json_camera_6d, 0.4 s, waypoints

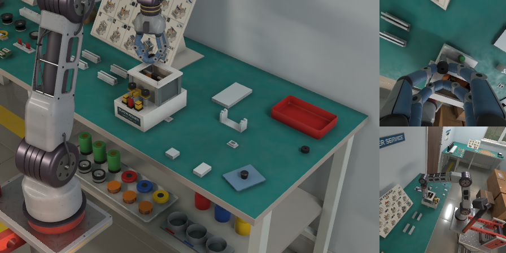R -123 -216 1880, -3 85 53, 97 15 -18, 17, tips 18 -17 146, 18 17 146, -18 5 141, -18 -5 142. Base. Camera 1100, 2 -80 -59
{"arm": {"position": [-0.123, -0.216, 1.880], "rotation": [0.231, -0.513, 0.827, 0.972, 0.149, -0.179], "gripper": 0.017, "thumb": [0.018, -0.017, 0.146], "index": [0.018, 0.017, 0.146], "middle": [-0.018, 0.005, 0.141], "ring": [-0.018, -0.005, 0.142]}, "base": [0.000, 0.000, 0.000]}

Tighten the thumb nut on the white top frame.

{"arm": {"position": [-0.124, -0.216, 1.879], "rotation": [0.325, -0.496, 0.805, 0.945, 0.207, -0.253], "gripper": 0.003, "thumb": [0.018, 0.009, 0.133], "index": [0.018, -0.020, 0.125], "middle": [-0.018, -0.018, 0.128], "ring": [-0.018, 0.018, 0.128]}, "base": [0.000, 0.000, 0.000]}
